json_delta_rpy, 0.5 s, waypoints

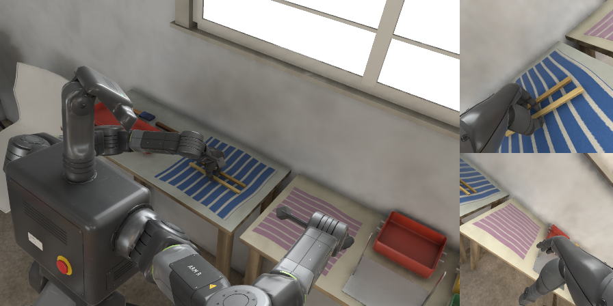R 340 -480 940, 0 0 -100, 100 0 0, 96, tips 15 -12 123, 21 106 124, 4 106 125, -13 107 122, -28 104 102. L 529 -22 795, 2 0 -100, -100 1 -2, 5, tips 15 -33 124, 16 -60 125, 7 -45 63, -10 -43 56, -22 -41 51. Base. Camera -319 -608 1757, 65 41 -64, 58 -81 7

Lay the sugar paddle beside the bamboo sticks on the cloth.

{"right": {"position": {"x": -0.1, "y": 0.0, "z": 0.0}}, "left": {"position": {"x": 2.8, "y": 8.9, "z": 38.9}, "rotation": {"roll": 0.0, "pitch": 0.2, "yaw": -0.3}, "thumb": {"thumb_x": 0.0, "thumb_y": 1.0, "thumb_z": 0.0}, "index": {"index_x": -1.0, "index_y": -1.8, "index_z": 0.0}, "middle": {"middle_x": -0.2, "middle_y": 0.4, "middle_z": 9.0}, "ring": {"ring_x": 0.1, "ring_y": 1.9, "ring_z": 8.6}, "little": {"little_x": 0.5, "little_y": 2.0, "little_z": 7.0}}, "base": {"forward": 0.0, "left": -0.1, "turn_left": 0.0}}
